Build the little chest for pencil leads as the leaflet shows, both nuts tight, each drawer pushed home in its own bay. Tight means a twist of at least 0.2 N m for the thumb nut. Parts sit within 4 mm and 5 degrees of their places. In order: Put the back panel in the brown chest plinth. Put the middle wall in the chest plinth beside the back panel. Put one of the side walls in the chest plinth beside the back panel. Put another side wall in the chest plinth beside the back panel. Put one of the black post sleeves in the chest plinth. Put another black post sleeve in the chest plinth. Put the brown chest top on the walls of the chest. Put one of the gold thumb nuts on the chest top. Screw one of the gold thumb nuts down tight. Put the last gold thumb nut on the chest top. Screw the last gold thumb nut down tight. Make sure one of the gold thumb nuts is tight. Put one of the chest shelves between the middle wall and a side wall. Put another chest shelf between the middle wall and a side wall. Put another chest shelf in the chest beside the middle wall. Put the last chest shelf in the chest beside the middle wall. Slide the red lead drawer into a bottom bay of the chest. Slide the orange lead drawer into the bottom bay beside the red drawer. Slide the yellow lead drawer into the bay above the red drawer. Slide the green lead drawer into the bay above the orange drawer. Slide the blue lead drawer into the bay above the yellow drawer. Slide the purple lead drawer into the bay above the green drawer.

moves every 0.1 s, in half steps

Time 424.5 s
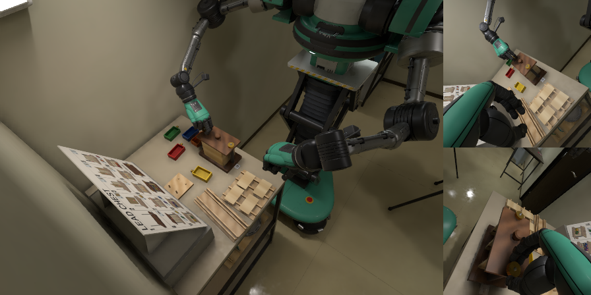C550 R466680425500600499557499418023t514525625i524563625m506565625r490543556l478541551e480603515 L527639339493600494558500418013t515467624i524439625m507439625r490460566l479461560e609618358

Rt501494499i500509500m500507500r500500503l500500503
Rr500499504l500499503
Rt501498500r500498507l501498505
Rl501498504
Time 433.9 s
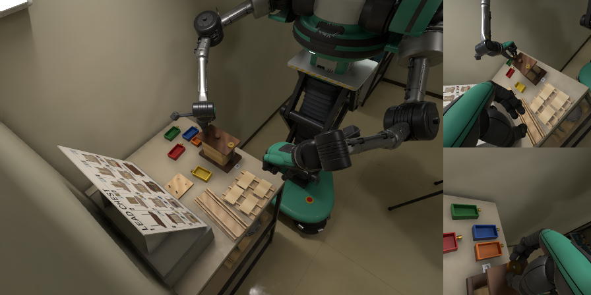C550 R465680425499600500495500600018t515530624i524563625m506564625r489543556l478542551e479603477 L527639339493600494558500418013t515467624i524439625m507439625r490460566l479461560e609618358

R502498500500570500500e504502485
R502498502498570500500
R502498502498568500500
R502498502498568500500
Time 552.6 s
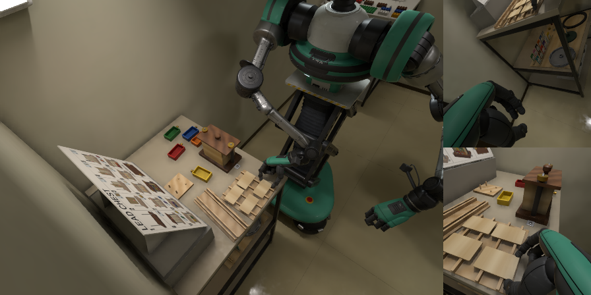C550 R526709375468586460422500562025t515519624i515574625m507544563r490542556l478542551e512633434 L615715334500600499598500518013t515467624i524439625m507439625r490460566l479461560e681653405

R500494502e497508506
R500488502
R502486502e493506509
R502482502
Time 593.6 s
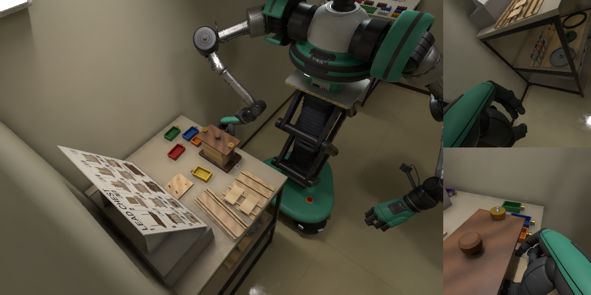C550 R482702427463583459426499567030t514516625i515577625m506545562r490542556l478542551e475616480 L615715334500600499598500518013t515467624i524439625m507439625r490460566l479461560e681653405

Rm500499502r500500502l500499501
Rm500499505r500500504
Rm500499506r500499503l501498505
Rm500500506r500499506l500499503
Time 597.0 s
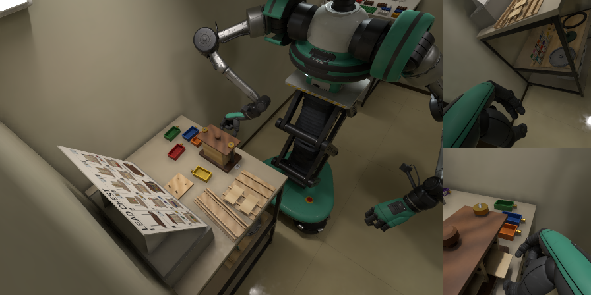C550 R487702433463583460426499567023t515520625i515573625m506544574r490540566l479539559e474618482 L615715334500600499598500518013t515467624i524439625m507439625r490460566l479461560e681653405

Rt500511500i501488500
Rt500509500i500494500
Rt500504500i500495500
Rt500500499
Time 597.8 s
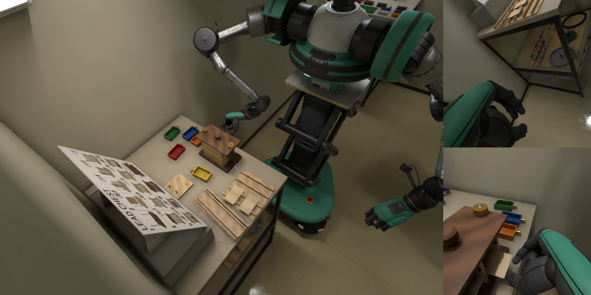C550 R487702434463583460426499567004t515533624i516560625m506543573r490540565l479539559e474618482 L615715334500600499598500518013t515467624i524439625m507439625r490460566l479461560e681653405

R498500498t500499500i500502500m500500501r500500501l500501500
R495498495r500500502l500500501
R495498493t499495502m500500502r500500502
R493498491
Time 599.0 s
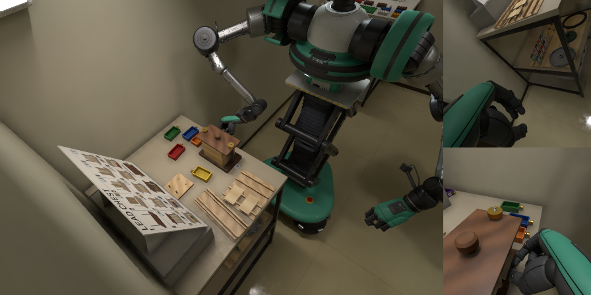C550 R483702428463583460426499567001t515535624i516559624m506544571r490540563l479539557e474617481 L615715334500600499598500518013t515467624i524439625m507439625r490460566l479461560e681653405

R493500493i499506502r499501504
R495500495m500500502r500500502l500500502
R496498497r500500501
Rm500500502
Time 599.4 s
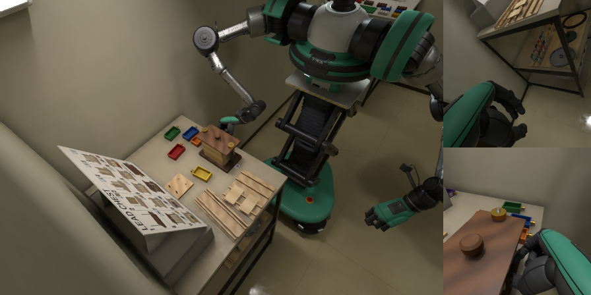C550 R482702427463584460426499567007t515531624i515562625m507544573r490540566l479539560e474616480 L615715334500600499598500518013t515467624i524439625m507439625r490460566l479461560e681653405

hold
R500500498
hold
hold
Rt501500500i500501500
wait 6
Ri499501500
Rt502500500
hold
R502498502t502499500
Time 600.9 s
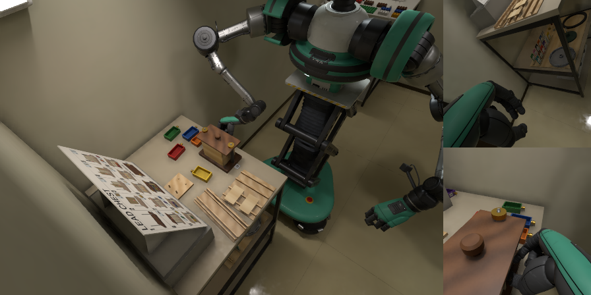C550 R482702427463583460426499567007t515532624i515563625m507544574r490540566l479539560e474616480 L615715334500600499598500518013t515467624i524439625m507439625r490460566l479461560e681653405

R509498505
R517498510i500499500
R526498515t499500500
R528498517
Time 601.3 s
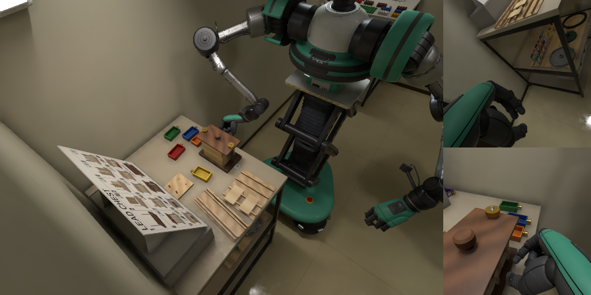C550 R486701429463583459426499567007t516531624i515562625m507544574r490540566l479539560e475617480 L615715334500600499598500518013t515467624i524439625m507439625r490460566l479461560e681653405

R522498514
R513498510
R507498505
hold
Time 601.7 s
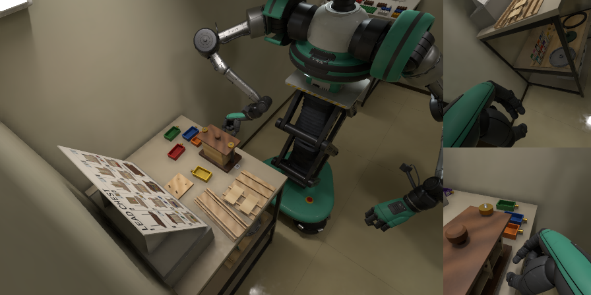C550 R488701431463583460426499567007t515531624i515562625m507544574r490540566l479539560e475618480 L615715334500600499598500518013t515467624i524439625m507439625r490460566l479461560e681653405

R500500500
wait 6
R511498493500498500500t500497500i500504500
R522498483t500491500i500510500
R535498474502498498500t500486500i500515500
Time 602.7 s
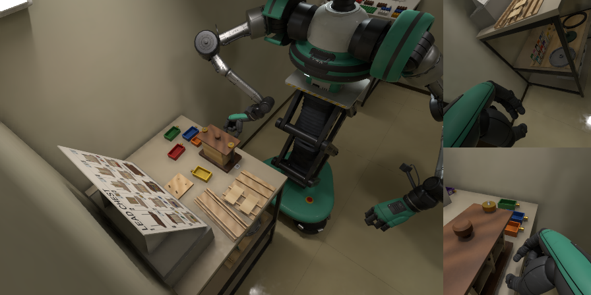C550 R492701429463584459425499566015t515525624i515568625m507544574r490540566l479539560e475619478 L615715334500600499598500518013t515467624i524439625m507439625r490460566l479461560e681653405

R544498467502498498500t500485500i500515500
R548498462502498498500t500489500e519508441
R550498462502496498500e524496431
R552496462502496498500e528492430
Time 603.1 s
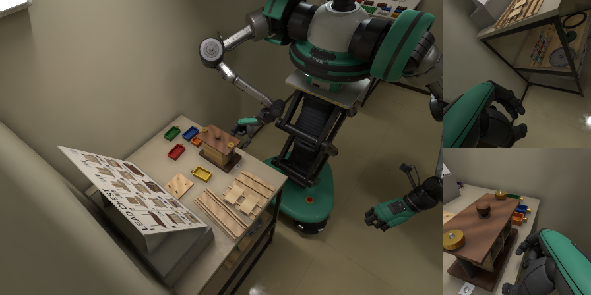C550 R503700421465585460423499564034t515513624i515581625m506544574r490540566l479539560e480621465 L615715334501600499598500518013t515467624i524439625m507439625r490460566l479461560e680653405

R550496462e530490432
R545494458502498498500
R541496455
R531498452502498498500e524518469
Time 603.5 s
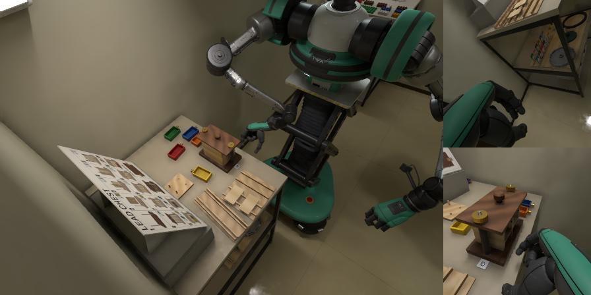C550 R512699411467586460423499564035t515512624i515581625m506544574r490540566l479539560e486621453 L615715334500600499598500518013t515467624i524439625m507439625r490460566l479461560e680653405

R520498447
R510500444
R503500439500498500500
R497502438
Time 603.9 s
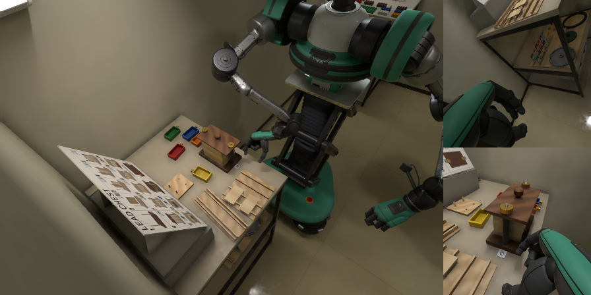C550 R514700398467586461422499563035t515512624i515581625m506544574r490540566l479539560e491622446 L615715334500600499598500518013t515467624i524439625m507439625r490460566l479461560e680653405

R493504438
R485504441
R479504442
R471504445
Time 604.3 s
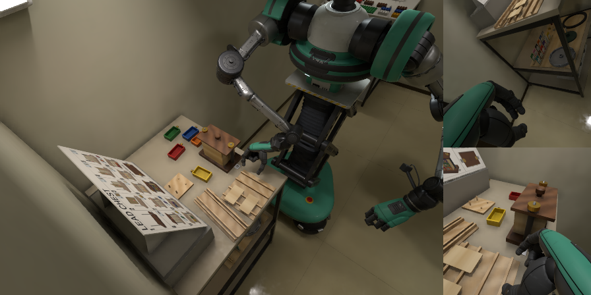C550 R510701385467586461422499563035t515512624i515581625m506544574r490540566l479539560e496622442 L615715334501600499598500518013t515467624i524439625m507439625r490460566l479461560e680653405

R466504448
R462506452
R461510456
R467512462
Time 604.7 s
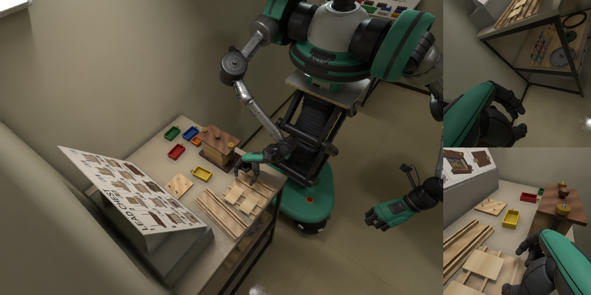C550 R502703375467586461422499563035t515512624i515581625m506544574r490540566l479539560e498622439 L615715334501600499598500518013t515467624i524439625m507439625r490460566l479461560e680653405

R472512467
R481512476
R488512485
R493506495
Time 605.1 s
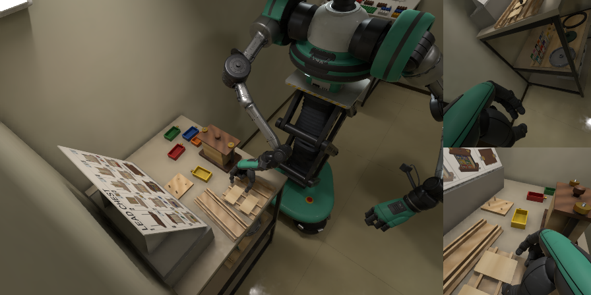C550 R498706370468586461422499563035t515512624i515581625m506544574r490540566l479539560e501624437 L615715334500600499598500518013t515467624i524439625m507439625r490460566l479461560e680653405

hold
hold
hold
R500500500
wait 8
R500508500
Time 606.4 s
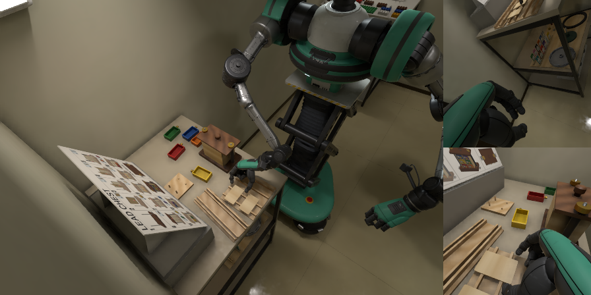C550 R498706370468586460422499563035t515512624i515581625m506544574r490540566l479539560e501624437 L615715334500600499598500518013t515467624i524439625m507439625r490460566l479461560e680653405

R500518498500500498500
R500520498
R500514498
R500508500
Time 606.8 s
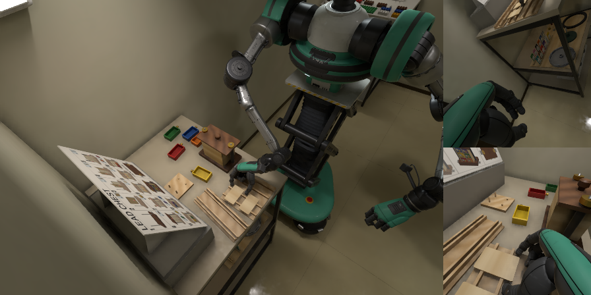C550 R498709370468586460422500563035t515512624i515581625m506544574r490540566l479539560e503626437 L615715334500600499598500518013t515467624i524439625m507439625r490460566l479461560e680653405

hold
hold
hold
Rt500507500i500495500
hold
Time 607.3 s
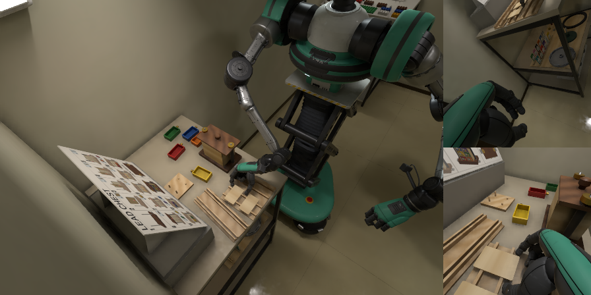C550 R498710370468586460422500563031t515515624i515578625m506544574r490540566l479539560e503626437 L615715334500600499598500518013t515467624i524439625m507439625r490460566l479461560e680653405

Ri500495500
Rt500504500i500495500
Rt500500499i500499500
Rt500505499i500495499m500500499r500500499l500500499
Rt501509499i501491499m500500497r500500497l500500497
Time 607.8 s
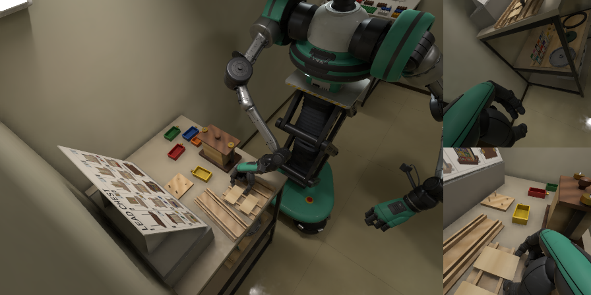C550 R498710370468586460422500563026t515518624i515575625m507544574r490540566l479539560e503626437 L615715334500600499598500518013t515467624i524439625m507439625r490460566l479461560e680653405

Rt501511498i501489498l501500497
Rm500500497r500500497
Rt501512498i501489498m500500497r500500497l501501497
Rm500500497
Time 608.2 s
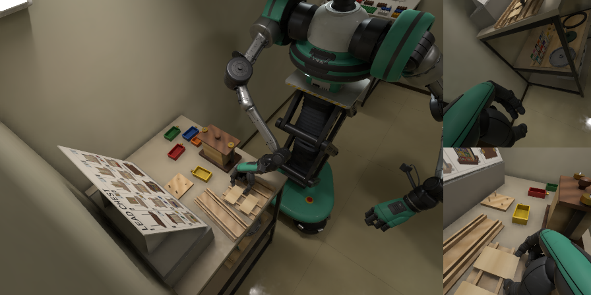C550 R498710370468586460422500563025t515519624i515574625m507544570r490540562l479540555e503626437 L615715334500600499598500518013t515467624i524439625m507439625r490460566l479461560e680653405

Rm500500497r500500497
Rm500500497r500500497l500500498
hold
Rt500512498m500500497r500501497l500500498
hold
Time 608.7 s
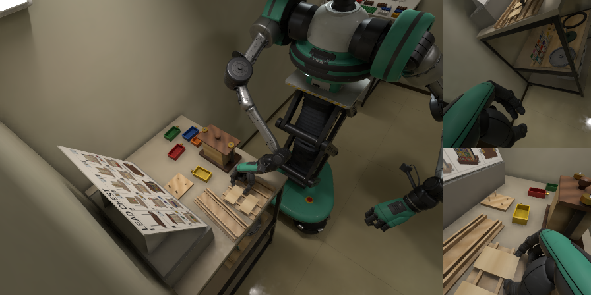C550 R498710370468586460422500563025t515519624i515574625m507544565r490541558l479540552e503626437 L615715334500600499598500518013t515467624i524439625m507439625r490460566l479461560e680653405

hold
Rm500501498r499501499l500501499
R500494498 L500494500
R500480498e504478500 L500482500e502484502
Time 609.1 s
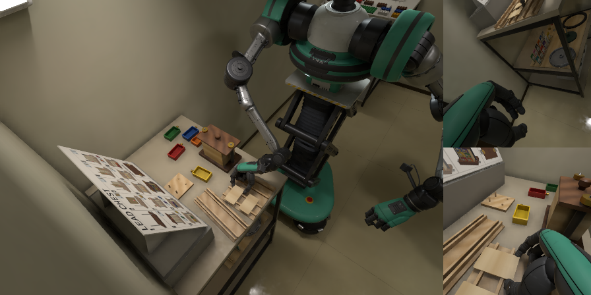C550 R498709370468586460422500563025t515519624i515574625m507545563r490542557l478541551e503626437 L615714334500600499598500518013t515467624i524439625m507439625r490460566l479461560e681653405

R500464500r500502499l500501499e508458499 L500466500500500502500e502468502
R500454500e510448499 L500456500e502458500
R500462502e512454499 L500462502500500500500e500460500
R500474500e512464499 L500472502e500468500
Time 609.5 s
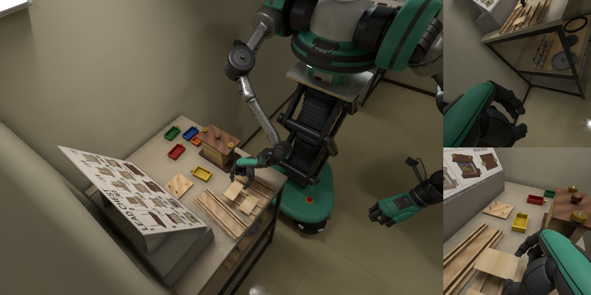C550 R498700370468586460422500563025t515519624i515574625m507545563r490543556l478542551e504616437 L615705334500600499598500518013t515467624i524439625m507439625r490460566l479461560e681645405

R500492500
hold
hold
hold
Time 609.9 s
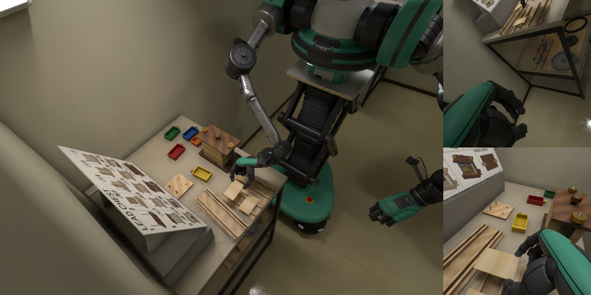C550 R498700370468586460422500563025t515519624i515574625m507545563r490543556l478542551e505615437 L615705334500600499598500518013t515467624i524439625m507439625r490460566l479461560e681643406

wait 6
L500500500
hold
hold
hold
hold
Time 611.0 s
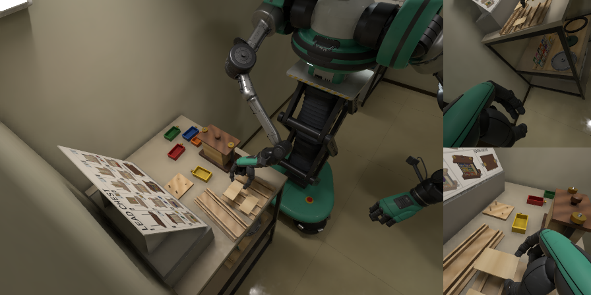C550 R498700370468586460422500563025t515519624i515574625m507545563r490543556l478542551e505614437 L615705334500600499598500518013t515467624i524439625m507439625r490460566l479461560e681643405

R507496507t502512498i501489498
R512494517
R519494526498500500500
R526494533498500502500
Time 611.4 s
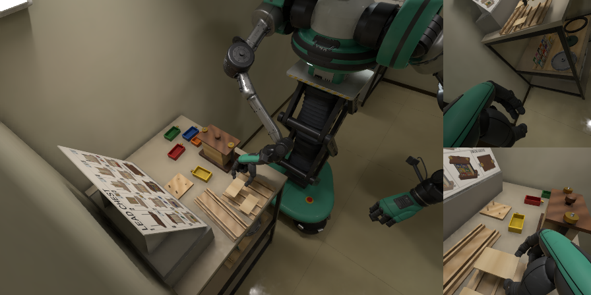C550 R501699373468586460422501563025t516519624i515574625m507545563r490543556l478542551e503614438 L615705334500600499598500518013t515467624i524439625m507439625r490460566l479461560e681643405

R529494537498500502500
R531492537498500502500
R531490537496500502500
R531492537
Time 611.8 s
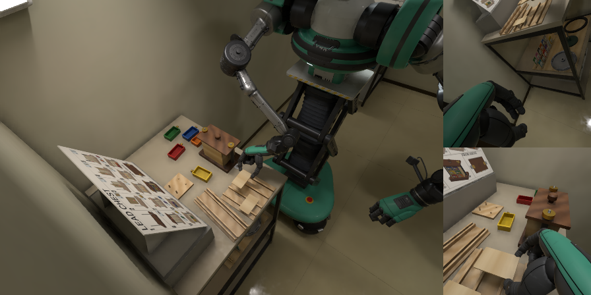C550 R507697381467584458422500562025t516519624i515574625m507545563r490543556l478542551e501612439 L615705334500600499598500518013t515467624i524439625m507439625r490460566l479461560e681643405

R531492539498502502500
R531492539
R531494539
R529494539500500500500
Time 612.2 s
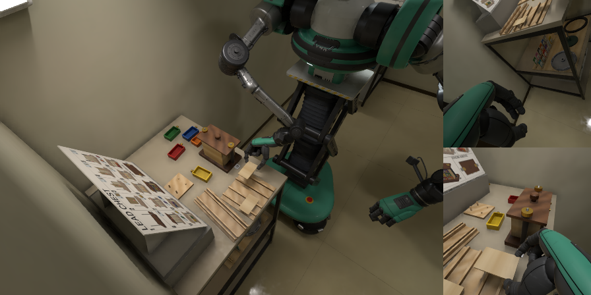C550 R514696389466584457422500563025t516519624i515574625m507545563r490543556l478542551e499612441 L615705334500600499598500518013t515467624i524439625m507439625r490460566l479461560e681643405

R529492541
R529492541
R529494541500500500500
R525494541
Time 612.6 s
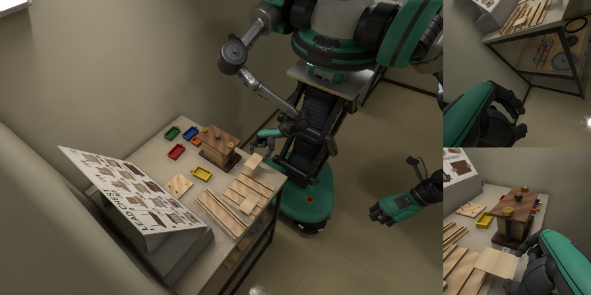C550 R520694398466583457422501563025t516519624i515574625m507545563r490543556l478542551e498613442 L615705334500600499598500518013t515467624i524439625m507439625r490460566l479461560e681643405

R519494540
R513492541498500498500t500512498
R507492543495502495500
R501494544495502495500
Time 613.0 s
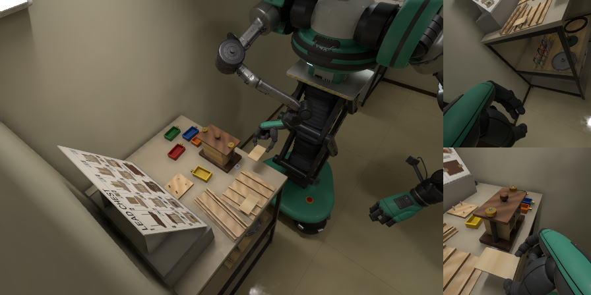C550 R524692408467583455422503563025t515519624i515574625m507545563r490543556l478542551e496613445 L615705334500600499598500518013t515467624i524439625m507439625r490460566l479461560e681643405

R493496545495502493500
R490496548493502493500
R484496548493502493500
R479496547493502491500
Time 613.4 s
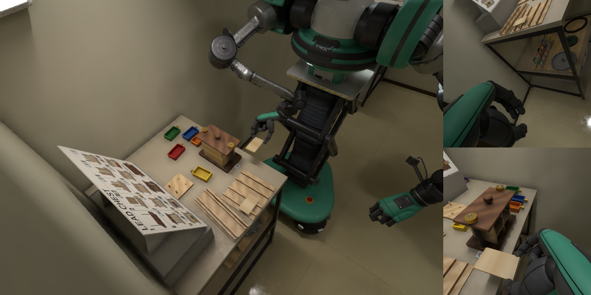C550 R521692418471583452423510564025t515519624i515574625m507545563r490543556l478542551e489612452 L615705334500600499598500518013t515467624i524439625m507439625r490460566l479461560e681643405

R473496542493502489500
R468496538493502489500
R464498536493502489500
R462500535491502489500
